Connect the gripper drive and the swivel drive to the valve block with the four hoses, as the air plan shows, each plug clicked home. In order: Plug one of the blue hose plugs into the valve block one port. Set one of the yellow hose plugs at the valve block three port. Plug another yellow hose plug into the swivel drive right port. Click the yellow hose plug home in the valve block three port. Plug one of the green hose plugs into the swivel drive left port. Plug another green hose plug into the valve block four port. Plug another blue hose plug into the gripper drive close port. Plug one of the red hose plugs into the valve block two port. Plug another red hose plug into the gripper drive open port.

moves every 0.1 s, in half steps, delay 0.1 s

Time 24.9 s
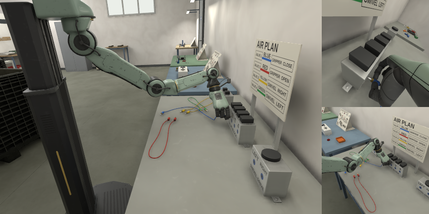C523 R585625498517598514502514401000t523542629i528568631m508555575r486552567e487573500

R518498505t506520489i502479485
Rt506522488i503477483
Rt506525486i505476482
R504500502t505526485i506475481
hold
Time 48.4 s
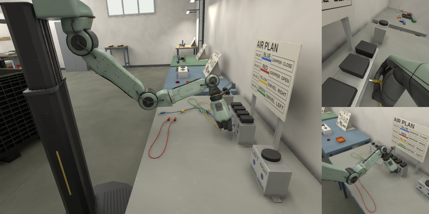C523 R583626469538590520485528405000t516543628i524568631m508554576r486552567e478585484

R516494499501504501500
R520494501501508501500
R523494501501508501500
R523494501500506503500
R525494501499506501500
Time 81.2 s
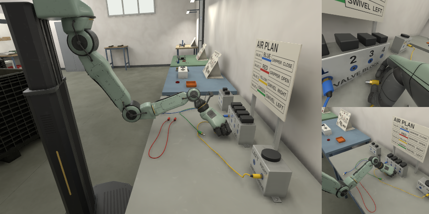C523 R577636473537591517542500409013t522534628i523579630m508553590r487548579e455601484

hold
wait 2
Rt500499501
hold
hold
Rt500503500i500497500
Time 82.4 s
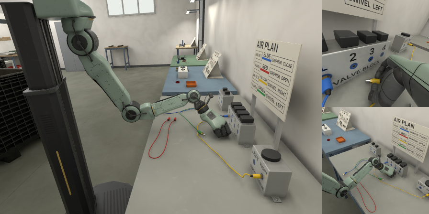C523 R576638473537591517542500409006t523538628i524573630m508553590r487548579e454601484

Rt499502500i500495500
Rt500503499i501496498m500500499
Rt501513493i502487492m500500496r500500497
Rt503522488i505480486r500500496
Rt502519490i504483490m500500496
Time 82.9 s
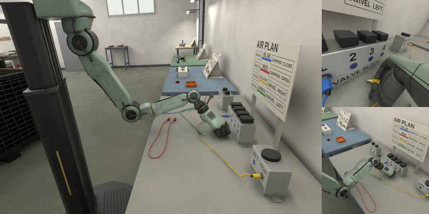C523 R576638473537591517542500409001t523540628i525568629m508553587r487548578e454602484

Rt501516492i503486493m500500496r500500497
Rt500512495i502490496m500500496r500500497
Rt500511495m500500496r500500497
Rm500500496r500501497
hold
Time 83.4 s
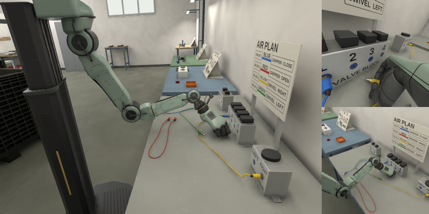C523 R576638473537591517542500409001t523540628i525568630m508553581r487549573e454601484

Rm500500497r500501497
Rm500500497r500501497
hold
Rt501512494m500501498r500501498
hold
hold
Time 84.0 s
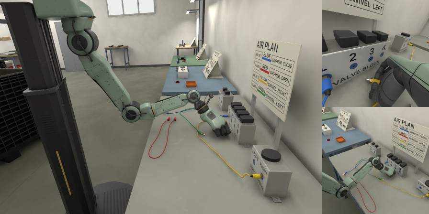C523 R576638473537591517542500409001t523540628i525568630m508554576r486551568e454601484

R500490500
R500480500
R496472501500508500500
R487466501500518500500
R477464502500532500500t501513493i502489494r500501500
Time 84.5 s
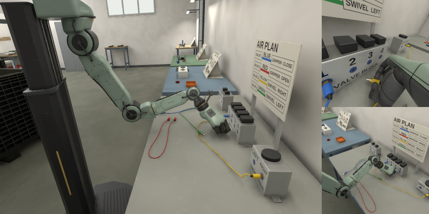C523 R576633473538591516538500407002t523540628i525568630m508554576r486551567e455601484

R470466503500546503500t501516492i502486493
R463464501500558503500t502518490i503484491
R462464499499564501500t502521488i503482489
R481478493500558503500t503523486i505480487
R505496488500546503500t503526484i505478486
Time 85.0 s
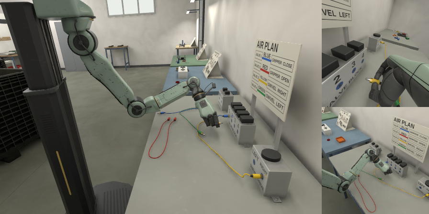C523 R567623472541591496490501401001t523540628i525567630m508554576r486552567e460598490

R523510487500528503500
R529516493t503527484i505477485
R519510497i505476485
R506502500
Rt503525484i505477485
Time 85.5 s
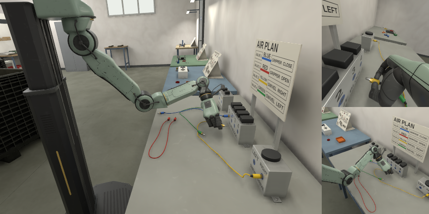C523 R572626470538592489473500404000t523541629i525567630m508554576r486552567e471591492

Rt502521487i504481488m500501499r500501499
Rt501517490i503485491m500501497r500501498
Rt500513493i502488494m500501498
Rm500499500
Rt501513493r500500501
R501500499
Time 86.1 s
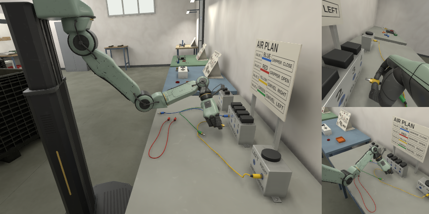C523 R572626470539592490473500404001t523541629i524567631m508555573r486553566e471591492

R510500499500498503500
R520500498501494504500
R524498497501492504500
R523498498501494504500i502489494m500500501r500499500
R517498498500496503500
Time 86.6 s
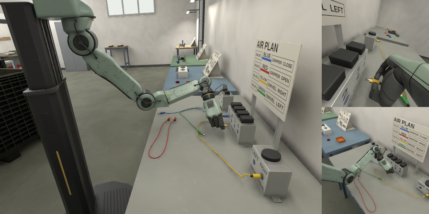C523 R575626469536593491477500403001t523540629i524567631m508554574r486553567e474588492

R511498498
R504500499
hold
hold
R500500500
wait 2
R506498497
R511496498
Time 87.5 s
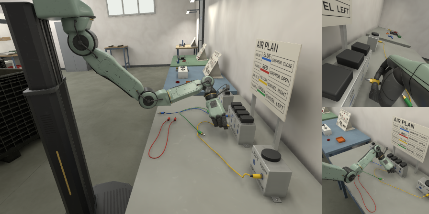C523 R578626469535593492478500402001t523540629i525567631m508554575r486552567e476586492

R511498498
R510498499
R507498499
R506500500
R507500499500502500500
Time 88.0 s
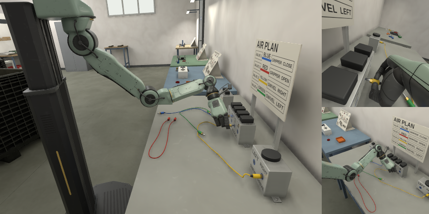C523 R581625469535593492478500402001t523540629i525567631m508554575r486552567e479584491

R508500500
R508500500500502497500
R508500500500502497500t502516491i503486493
R510500499t503519489i504484491
R511500501t504521487i503481489
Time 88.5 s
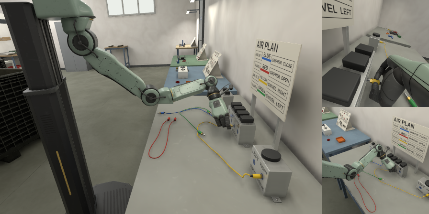C523 R582625469536593491476500403001t522541629i526567631m508554575r486552567e480582492

Rt505523486i503479487
Rt506526484i505477485
Rt505527483i505476484
hold
R504500499500502500500
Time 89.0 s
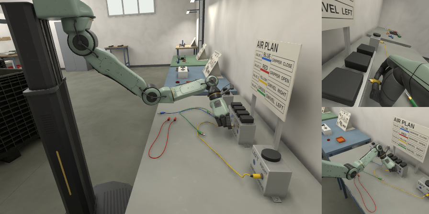C523 R583625469536593491477500403000t521541628i525567631m508554575r486552567e481581492

hold
hold
R504500499500504500500
R509498498500506500500
R511498498500508500500
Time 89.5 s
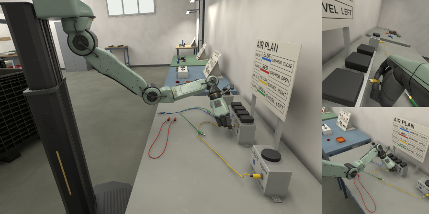C523 R584625469536593490475500403000t521542628i525568631m508554575r486552567e482580492

R511500498500508500500
R513500496500508500500
R516500497500508500500t508526483
R516500497501506499500
R517500495501504499500t507525485i505475482
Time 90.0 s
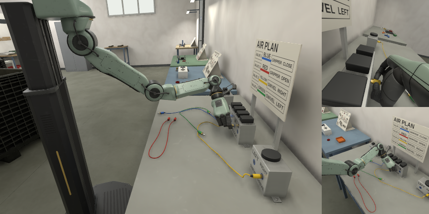C523 R585625469535593487467500405000t519542628i525568631m508554575r486552567e486576493

R517500495
R520500495
hold
R516500497
R513500496
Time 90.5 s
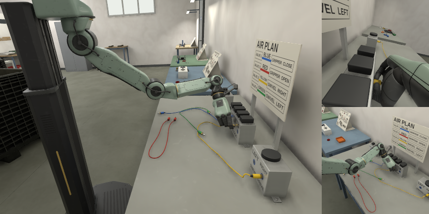C523 R586625468536593487466500406000t517542628i525568631m508554575r486552567e488574493

hold
hold
R509500498
R503500497
R499500499500494500500
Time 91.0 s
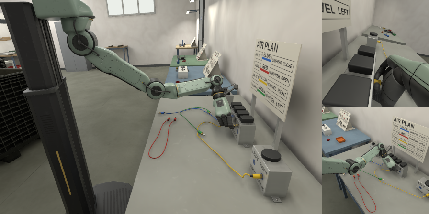C523 R586625468536593487466500406000t517542628i525568631m508554575r486552567e488574493

R494500500499490501500
R494500500500492500500
R494500500500498500500
R496500501
hold
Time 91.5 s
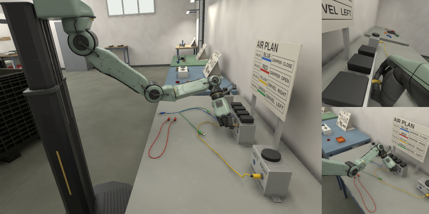C523 R586625468536592489472500404000t519541629i525567631m508554575r486552567e485578492

hold
R499500501t503514493i502487492
R501500501t499500500i500499500
R500500500t500499500i501500500
Ri501500500
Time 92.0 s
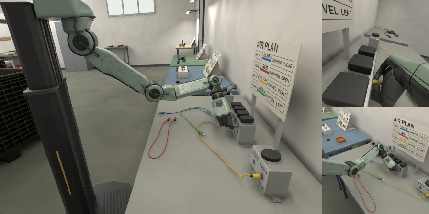C523 R586625468536593489471500404001t518541629i524568632m508554575r486552567e485577493

Rt501499499i500501499
hold
Rt501495500i499505500m500500501r500500501
Rt502492502i498510500m500499506r500498506
Rt503494500i499509499m500499507
Rt502499500i499504499m500500507r500499506
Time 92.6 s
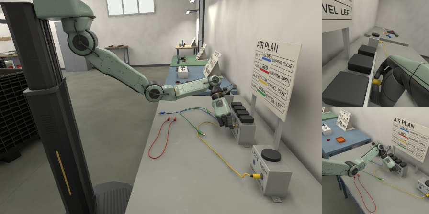C523 R586625468536593489471500404010t520535629i524574631m508553577r487551569e485577493

Rt501503500i500499500m500500507r500499506
Rm500500506r500499506
R500498500t501500500i500501500m500499505
R499488499
R497478500r500500501
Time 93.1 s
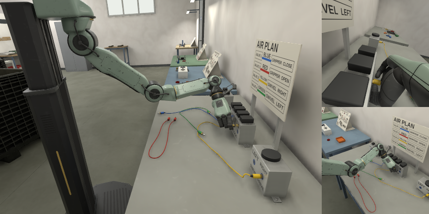C523 R586625468536593489471500404011t522535629i523578631m508553588r487549579e485577492

R493476501
R491478502
R496486501
hold
hold
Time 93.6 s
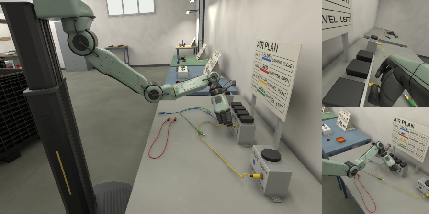C523 R584620469536593489471500404013t522534629i523579630m508552589r487549579e484578493

hold
R500502500
Re499488499
Re499476499
Re499470499
Re499470499
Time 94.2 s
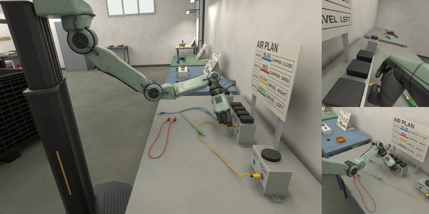C523 R584620469536593489471500404013t522534629i523579630m508552589r487549579e484576493

Re499470499
R500500500e499474499
R500498500e499480499
Re500488500
hold
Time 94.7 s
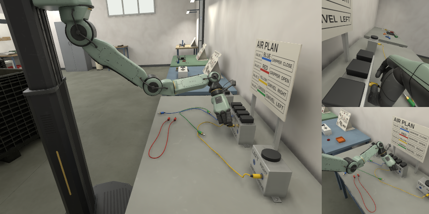C523 R584620469536593489471500404013t522534629i523579630m508552589r487549579e484568492

hold
R480486502
R460476503
R440476508
R429480510
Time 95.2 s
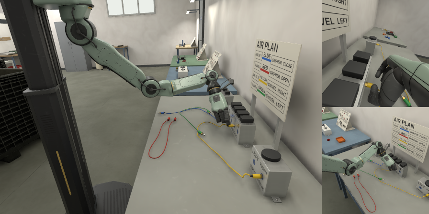C523 R580617469536593489471500404013t523534629i523579630m508552589r487549579e480572492

R417492515500500500500
R408502520499500499500
R400512523
R400522523
R407534522500502500500
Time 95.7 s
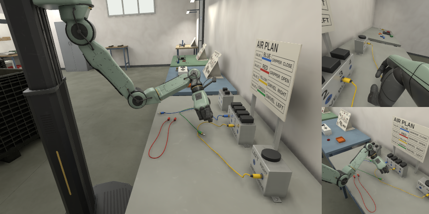C523 R557615474538592489471500404013t523534629i523579630m508552589r487549579e459587492

R418542519
R435542515500502500500
R454536512
R474522507500500500500
R491508502
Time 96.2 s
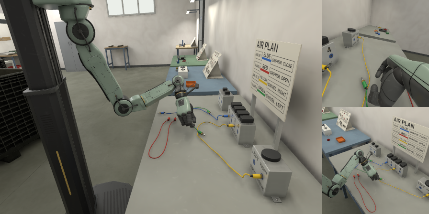C523 R537625478539591488470500404013t523534629i523579630m508552589r487549579e440595491

hold
hold
hold
R513506496t500499500i500501500
R526514493t500498500i500502500
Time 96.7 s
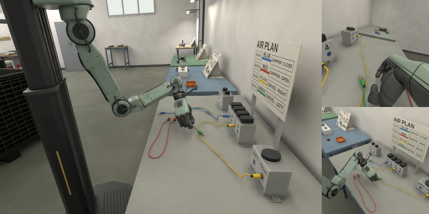C523 R536626479539591488471500404013t523534629i523579630m508552589r487549579e439596490

R539522489
R546528488
R538532488
R525530491499502499500
R513528496
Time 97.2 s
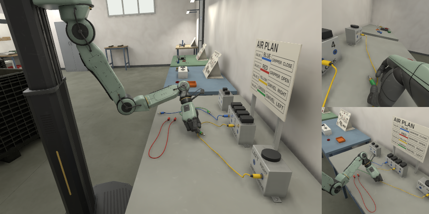C523 R546633476538592488470500404015t522532629i523581630m508552589r487549579e446593491

R504522499500500500500
R500512500
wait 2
Rt499499500
hold
Ri499500500
R500502500
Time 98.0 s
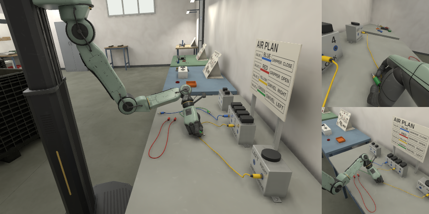C523 R547638475539591488470500405016t523532628i523581630m508552589r487549579e448593491

hold
Rt499501500i500499500
Rt499504500i500495500
hold
Rt500504500i501495500
Ri501495500
Rt500503500i501495500
Ri500495500
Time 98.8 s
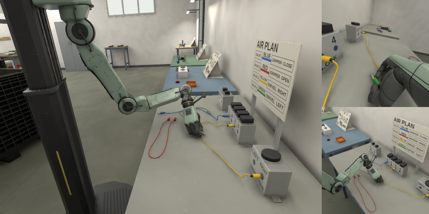C523 R547638475539591488470500405009t523535628i524575630m508552589r487549579e448593491

Rt500503499i500496498
Rt501513494i502487493m500500497r500500497
Rt502522489i504480487m500499496
Rt502521489m500500496r500500496
Rt502518492i503483491m500500496r500500497
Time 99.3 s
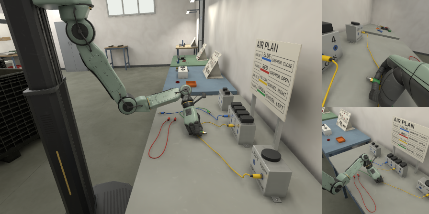C523 R547638475538591488470500405000t522541626i525568628m508552587r487549577e448593491

Rt502514495i502486494m500500496r500500497
Rt502509496i501490495m500500496r500500497
Rt503512495i500488493m500500496r500501497
Rt503515493i499486491m500500496r500501497
Rt504518491i502484489m500500496r500501497
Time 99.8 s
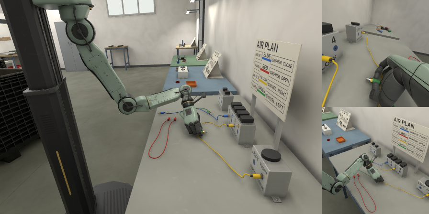C523 R547638475538591488470500405000t522541627i526568630m508552580r487549572e448593491

Rt504520489i501481487m500501497r500501497
Rt505523487i501479486
Rt505523486i504479485m500502499r500501498
Rt505523487r500501499
hold
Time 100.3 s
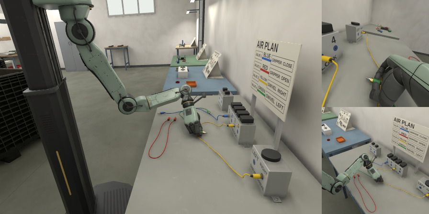C523 R547638475538592488470500405000t522541627i525568629m508553576r487551568e448593491

hold
R500488500
R500476497
R504462483t504519490i504481488m500500499r500501499
R503452465500498500500t504515493i503485491m500501498r500501498
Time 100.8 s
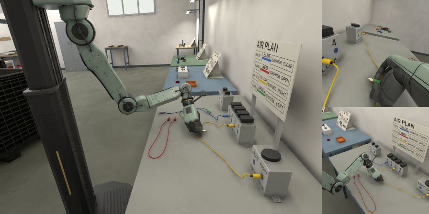C523 R547634475538592488470500405000t522542627i525568629m508554576r487552567e448593491

R506442444t503511495i502489493
R504438427500498500500t503509496i501491494
R487442420500496500500m500500501r500500501
R463452420499496501500t503512494i503488493m500499501
R437466430497498500500t503515493i503486491
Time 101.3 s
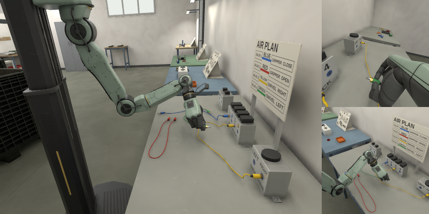C523 R546619457538592490473501404001t523541627i525568630m508555574r486552566e448593486

R417482440499498499500t503517491i503483489m500500501
R410494444500496500500t503520490i502481487m500500501
R411500443t504522488i503479485
R422502430499498501500t504523487i504478485
R437502420t504525486i505476484
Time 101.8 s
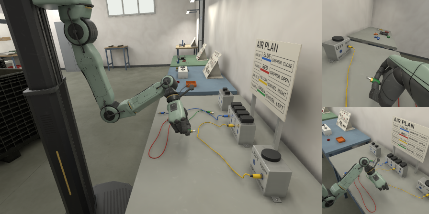C523 R523615439539592491476501403000t523542627i525568629m508554576r486552567e428599480

R456500408499498501500t504525487
R476500401499498501500
R504504400497498500500
R534506406497496500500
R562508423
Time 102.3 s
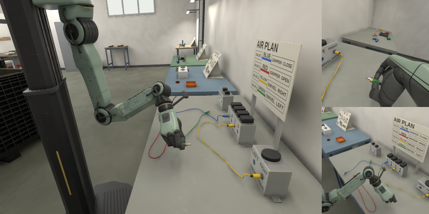C523 R517616413539592492479501402000t523542628i525568631m508554576r486552567e422600476

R587510444499498501500
R601512463
R605512476499498499500
R606512483499496499500
R603514486
